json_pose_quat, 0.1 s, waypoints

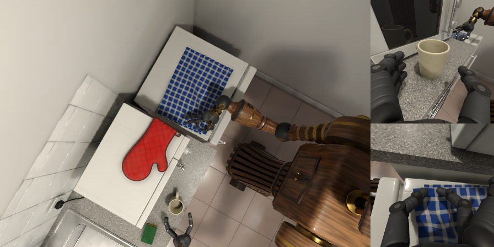R 570 -22 50, 12 67 -73, 97 9 24, 16, tips 0 -18 145, 23 102 129, 0 16 147, -23 103 129. L 456 465 134, 63 -75 -21, -77 -64 0, 108, tips 0 63 145, 23 -62 147, 0 -62 147, -23 -61 147. Camera 616 99 1385, 4 -8 -100, -88 -48 0
{"right": {"position": [0.570, -0.022, 0.050], "rotation": [0.183, -0.596, -0.714, -0.319], "gripper": 0.016, "thumb": [0.000, -0.018, 0.145], "index": [0.023, 0.102, 0.129], "middle": [0.000, 0.016, 0.147], "ring": [-0.023, 0.103, 0.129]}, "left": {"position": [0.456, 0.465, 0.134], "rotation": [0.267, 0.703, -0.330, 0.571], "gripper": 0.108, "thumb": [0.000, 0.063, 0.145], "index": [0.023, -0.062, 0.147], "middle": [0.000, -0.062, 0.147], "ring": [-0.023, -0.061, 0.147]}}

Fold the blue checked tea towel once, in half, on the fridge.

{"right": {"position": [0.554, -0.025, 0.037], "gripper": 0.017, "thumb": [0.000, -0.019, 0.145], "middle": [0.000, 0.017, 0.147], "ring": [-0.023, 0.103, 0.130]}, "left": {"thumb": [0.000, 0.064, 0.145], "ring": [-0.023, -0.062, 0.147]}}
